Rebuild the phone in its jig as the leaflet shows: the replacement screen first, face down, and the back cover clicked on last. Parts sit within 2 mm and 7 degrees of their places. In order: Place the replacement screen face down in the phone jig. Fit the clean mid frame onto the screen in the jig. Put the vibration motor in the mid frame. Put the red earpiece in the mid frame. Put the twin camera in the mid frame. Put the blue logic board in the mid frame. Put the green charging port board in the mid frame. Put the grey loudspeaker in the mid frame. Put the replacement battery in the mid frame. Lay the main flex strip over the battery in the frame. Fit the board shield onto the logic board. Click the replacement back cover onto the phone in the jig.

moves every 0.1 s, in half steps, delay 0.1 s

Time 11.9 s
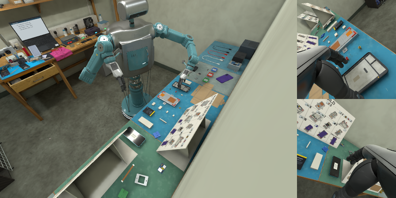C547 R452635411500600500549500413096t515488623i521606624m504606625e391640439 L569699481500600500562500579086t515504625i521403625m504403626e587643569

L500502500
L498518496
L494532494501498498500
L496532495
L497522498
L500512500
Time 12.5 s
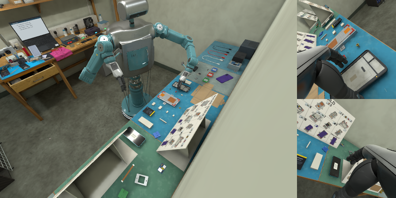C547 R452635411500600500549500413096t515488623i521606624m504606625e391640439 L568704480500600501561499579086t515504625i521403625m504403626e586645568

hold
hold
Lt500498500i500503500m500502500
Lt500496500i500505500m500504500
Li500505500m500504500
Lt500497500i500505500m500505500
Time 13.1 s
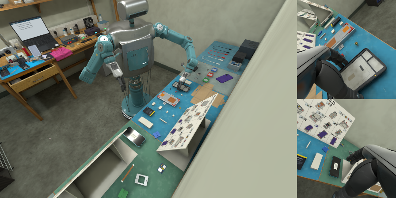C547 R452635411500600500549500413096t515488623i521606624m504606625e391640439 L568705480500600501561499579079t516501625i521407625m504406626e586646567

Lt500497500i500505500m500505500
Lt499497500i500505500m500505500
Lt499497500i500505500m500505500
Lt500501500i500501500m500500499
Lt501496500i500502500m500500499
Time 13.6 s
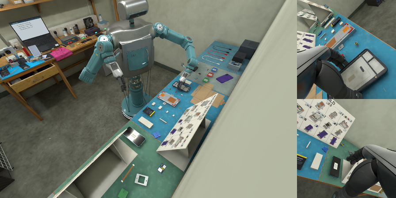C547 R452635411500600500549500413096t515488623i521606624m504606625e391640439 L568705480500600501561499579072t515499625i521412625m504412626e586646567

Lt501494501
Lt500494500i500503500m500502500
L500494500
L500488500i500504500
L501480498
L501474498
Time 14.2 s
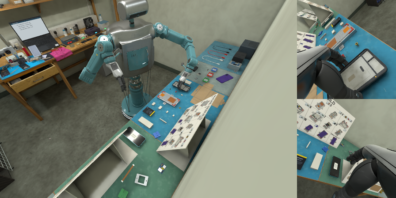C547 R452635411500600500549500413096t515488623i521606624m504606625e391640439 L568704480500600501561499579071t515498624i521412625m504411625e586645568

L498468499
L497470501
L500480500
L500492500
hold
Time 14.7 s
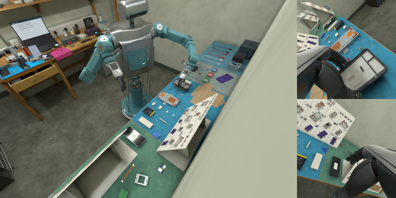C547 R452635411500600500549500413096t515488623i521606624m504606625e391640439 L568697480501600501561499579071t515498624i521412625m504412625e587643568

hold
L487496486
L472490468
L452490447
L440492433e487516430
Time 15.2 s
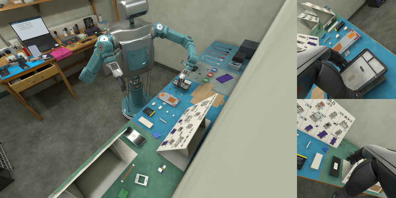C547 R452635411500600500549500413096t515488623i521606624m504606625e391640439 L565696477500600501561499579071t515498624i521412625m504412625e587644565

L432498426500502500500e482516420
L430502422
L427504423498502499500
L427504423
L434510427
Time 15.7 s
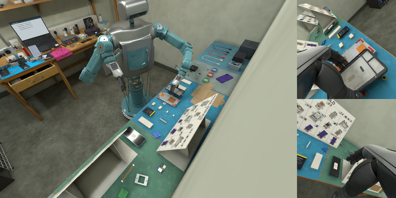C547 R452635411500600500549500413096t515488623i521606624m504606625e392640439 L547696457500600501562499579071t515498624i521412625m504412625e581649543

L444520437t501495500
L465526461
L485526482
L496516495499502502500
L500506500
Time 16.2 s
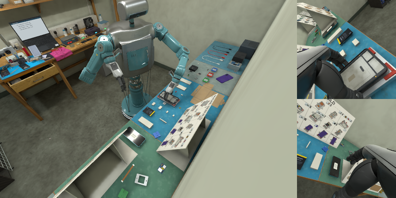C547 R452635411500600500549500413096t515488623i521606624m504606625e392640439 L535701444501600501562499578071t516498624i521412625m504412625e572652529

L500500500498500499500
hold
hold
L501502503
L500504504500502500500
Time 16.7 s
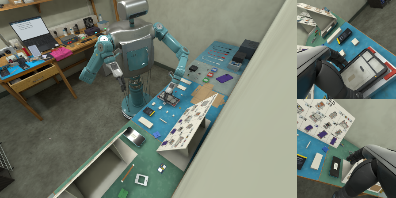C547 R452635411500600500549500413096t515488623i521606624m504606625e391640439 L535702443501600500562500578071t516498624i521412625m504412625e571653529

hold
hold
hold
L500502500
hold
L500502500
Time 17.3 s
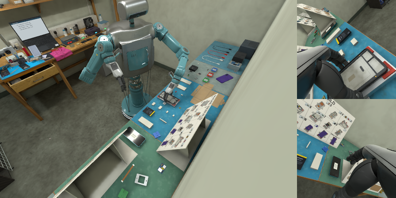C547 R452635411500600500549500413096t515488623i521606624m504606625e391640439 L535702444501600500563500578071t516498624i521412625m504412625e571653530

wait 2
Lt500497500i500502500m500501500
Lt500499500i500499500m500500501
Lt500501500m500499500
Lt500502500i500498500m500498500
L500502500502502501500t500502500i500498500m500497500
Lt500502500i500497500m500496500
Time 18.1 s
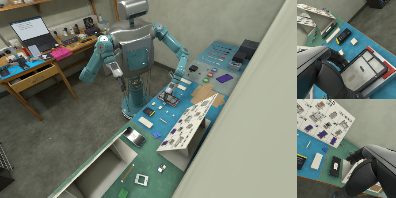C547 R452635411500600500549500413096t515488623i521606624m504606625e391640439 L535702444501600500563500578073t516500624i521411625m504411625e571653530

Lt500501500m500496500
Lm500496500
hold
hold
L501492503t500499500i500499500
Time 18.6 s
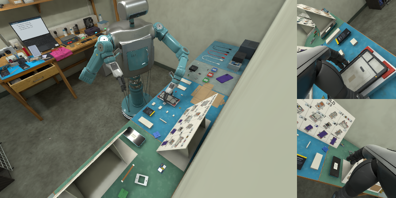C547 R452635411500600500549500413096t515488623i521606624m504606625e391640439 L535703444500600500564500577079t516501624i521408625m504407625e571653529

L501484503t499495500i500504500m500503500
L502486501t499489500i500510500m500509500
Lt500486500i500513500m500512500
Lt500486500i500513500m500512500
Lt500488500i500512500m500512500
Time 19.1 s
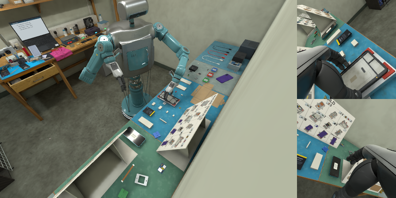C547 R452635411500600500549500413096t515488623i521606624m504606625e391640439 L535700444500600500564500577061t515491624i521417625m504415625e572652530

Lt500490500i500499500m500499500
Lt500497500i500504500m500501500
Lt501484497i499514498m500507499
Lt503471491i499525494m500514497
Lt503469488i499527492m500514496
